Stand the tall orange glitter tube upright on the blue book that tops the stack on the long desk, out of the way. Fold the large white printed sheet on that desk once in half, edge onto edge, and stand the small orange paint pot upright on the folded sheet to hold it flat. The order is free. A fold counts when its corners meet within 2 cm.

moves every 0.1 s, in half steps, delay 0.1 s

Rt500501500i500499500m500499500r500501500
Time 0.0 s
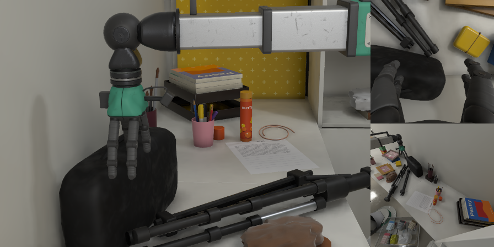C516 R471592509500600500488500401126t518426647i518574647m482574647r482426647e496531509

R506500513501502503500t500509500i500491500m500491500r500509500
R517500533504504505500t500512500i500488500m500488500r500512500
R529498558508506510500t500511500i500489500m500489500r500511500
R539498579512510515500t500507499i500490499m500490499r500510499
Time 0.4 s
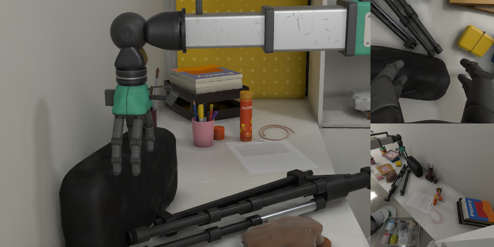C516 R473592515497600502486502401111t518436647i518563647m482563647r482437647e498531511

R545496590512512518500t500506500i500489500m500489500r500511500
R547494592512512518500t500505500i500490500m500490500r500510500
R544492592512512518500t500506500i500495500m500495500r500505500
R544490592513512516500t500507500i500497500m500497500r500503500
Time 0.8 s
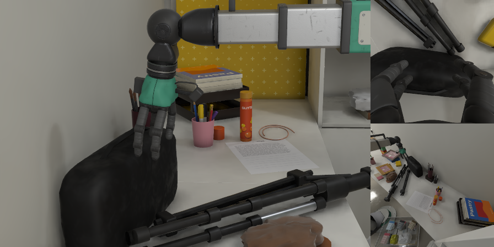C516 R482591535485598511476508403091t518444647i518551647m482551647r482449647e514531523

R544490592513512516500t500501500i500493500m500493500r500507500
R544488592512512518500t500511500i500476498m500476498r500524498
R544486592512512518500t500501500i500499500m500499500r500501500
R545484590513512516500t500501500i500507500m500507500r500493500
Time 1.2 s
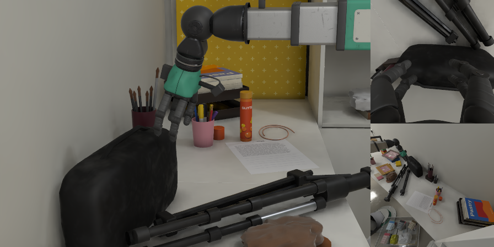C516 R492588556473594522466512407068t518453647i518537646m482537646r482463646e530531535

R545482590513512516500
R545482590513512516500
R544480589512512518500
R543478591512512518500
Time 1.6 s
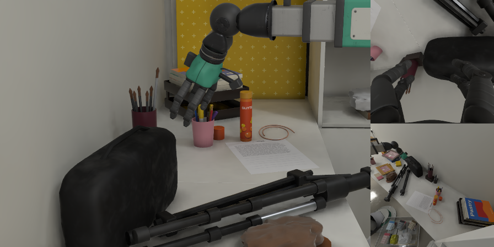C516 R501584577464587533456515411082t518451647i518549647m482549647r482451647e545531546

R543476591513512516500
R544476589513512516500
R542474588513512516500
R544474589513512516500
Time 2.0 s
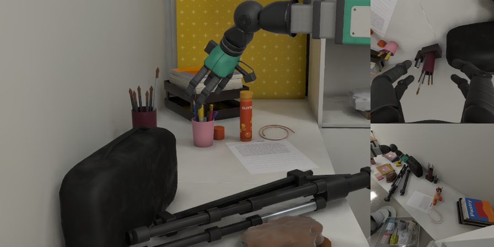C516 R511579597457579544446517417082t518451647i518549647m482549647r482451647e558531557

R542472588513512516500
R542472588512512518500
R542470588512512518500
R542470588513512516500
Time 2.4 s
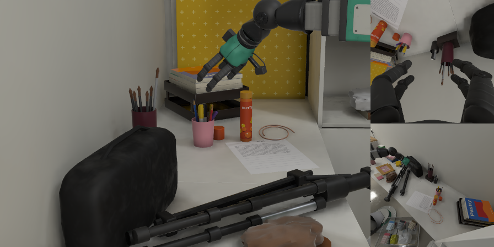C516 R520573618451569554437516424082t518451647i518549647m482549647r482451647e568531568

R542470588513512516500
R542468588513512516500
R542468588513512516500
R542468588511512517500
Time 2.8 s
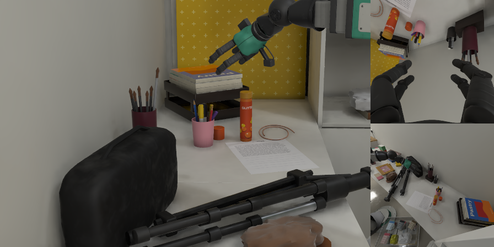C516 R529566638449557564429514431082t518451647i518549647m482549647r482451647e577531580

R542466588512512518500
R540464587513512516500
R540466587513512516500
R542466588512512515500
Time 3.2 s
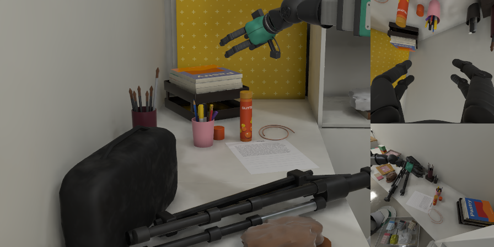C516 R538558658448545573422510438082t518451647i518549647m482549647r482451647e584531592

R542464588512512515500
R540464587513512516500
R540464587513512516500
R540464587511512517500
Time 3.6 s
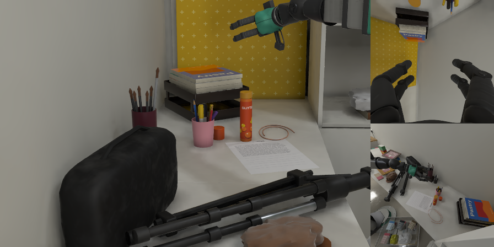C516 R547550678450532581416505446082t518451647i518549647m482549647r482451647e590531606

R537468575510510514500
R527476557508508510500
R517484533506504506500
R506492513502502504500
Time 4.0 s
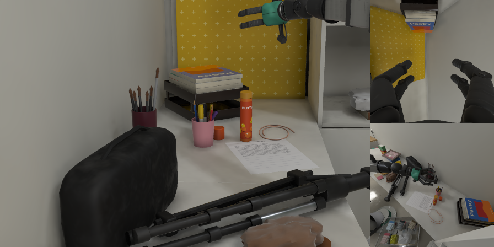C516 R554544693453522586412500452082t518451647i518549647m482549647r482451647e594531618

hold
hold
hold
R500502500
R500508500e500508500
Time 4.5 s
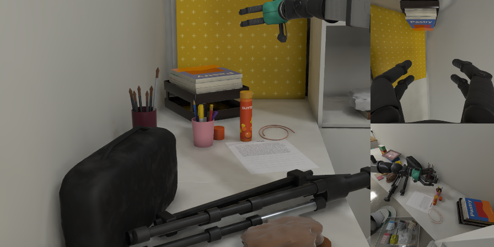C516 R554543694453521586412500452082t518451647i518549647m482549647r482451647e595531619

R500518500e500518500
R500526500e500528500
R500534500e500534500
R500542500e500540500
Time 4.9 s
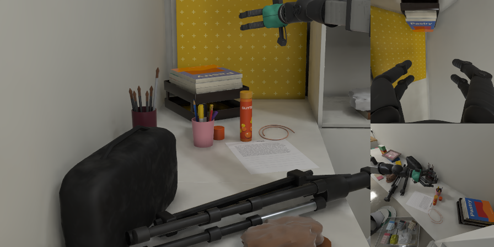C516 R554547694453521586412500452082t518451647i518549647m482549647r482451647e595534619

R500548500e500544500
R500554500e499544502
R500554500e499542502
R500552500e500542500
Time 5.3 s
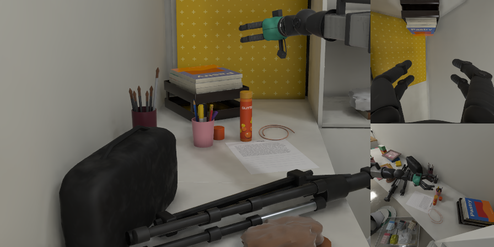C516 R554556694453521586412500452082t518451647i518549647m482549647r482451647e595544619

R500550500e500542500
R500548500e500542500
R500548500e500542500
R500548500e500542500
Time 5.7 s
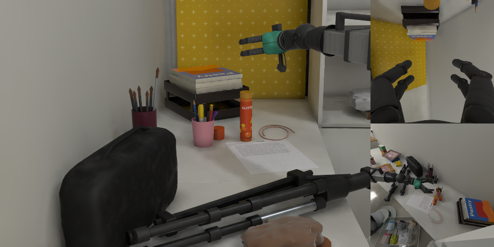C516 R554566694454523586412500452082t518451647i518549647m482549647r482451647e595554619

R500548500e500542500
R500548500e500542500
R500548500e500542500
R500548500e500542500
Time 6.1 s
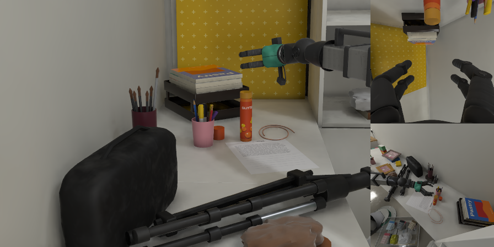C516 R554577694454522586412500452082t518451647i518549647m482549647r482451647e595564619

R500548500e500542500
R500548500e500542500
R500550500e500542500
R500550500e500542500
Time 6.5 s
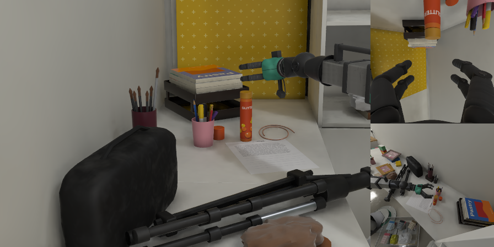C516 R554587694454522586412500452082t518451647i518549647m482549647r482451647e595574619

R500548500e500542500
R500548500e500542500
R500548500e500542500
R500548500e500542500
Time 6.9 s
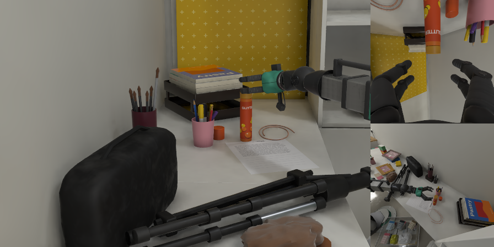C516 R554598694454522586412500452082t518451647i518549647m482549647r482451647e595584619

R500548500e500542500
R500548500e500542500
R500548500e500542500
R500544500e500542500
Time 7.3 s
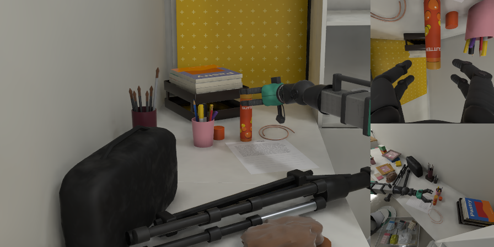C516 R554607694454522586412500452082t518451647i518549647m482549647r482451647e595594619

R500536500e501542498
R500528500e501532498
R500518500e500518500
hold
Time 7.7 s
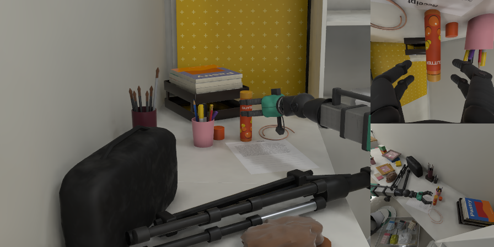C516 R554615694453521586412500452082t518451647i518549647m482549647r482451647e595603619

hold
R493500510t500503500i500498500m500498500r500502500
R486500524t500511500i500490500m500490500r500510500
R476502539t500512500i500488500m500488500r500512500
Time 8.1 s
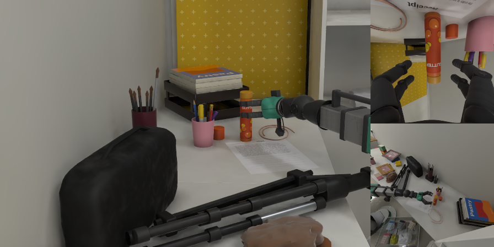C516 R554616694453521586412500452082t518451647i518549647m482549647r482451647e594603620

R472500546i500488500m500488500r500512500
R475500541t500511500i500488500m500488500r500512500
R483500529t500511500i500488500m500488500r500512500
R491500513t500512500i500488500m500488500r500512500
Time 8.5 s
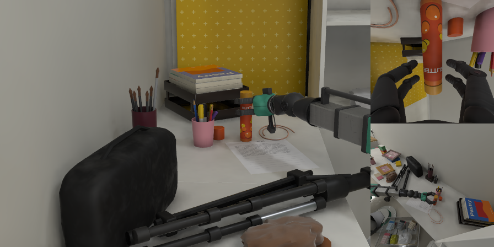C516 R548616704453521586412500452054t518465647i518535647m482535647r482465647e589603629

R498500503t500503499i500495499m500495499r500505499
Rt500508498i500489497m500489497r500511497
Rt500513496i500482495m500483495r500517495
Rt500515496i500480494m500481494r500519494
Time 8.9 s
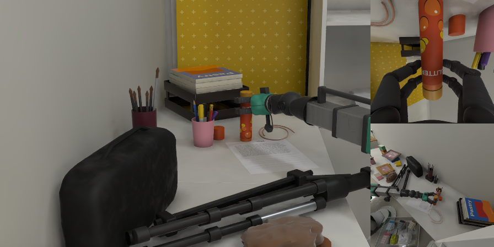C516 R547616706453521586412500452035t518474646i518525646m482524646r482476646e588603631

Rt500512496m500487496
Rt500493503i500509504m500511504r500489504
Rt500490504
hold
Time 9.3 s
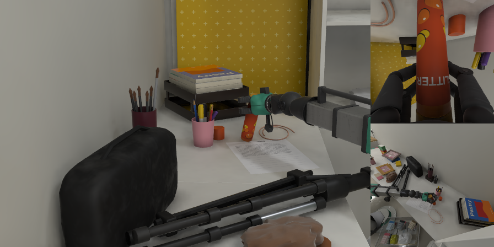C516 R547616705453521586412500452007t518486643i518509642m482509642r482491642e588603631

Ri500505501
hold
R499500502
R498500503
R494500508
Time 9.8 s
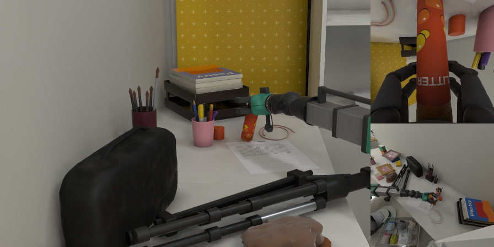C516 R547616706453521586412500452028t518478647i518522647m482522646r482478646e588603631

R494500513
R492500516
R491500518
R491500518
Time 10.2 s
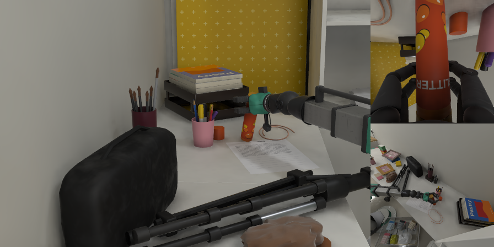C516 R546616708453521586412500452028t518478647i518522647m482522646r482478646e586603633

R492500516
R493500514
R494500513
R496500509
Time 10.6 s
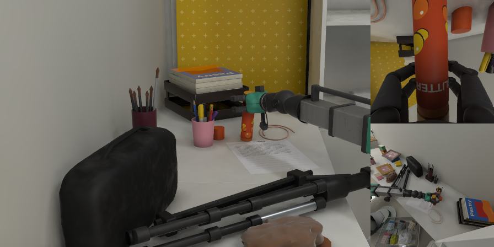C516 R543616712453521586412500452028t518478647i518522647m482522646r482478646e584603637

hold
hold
hold
hold
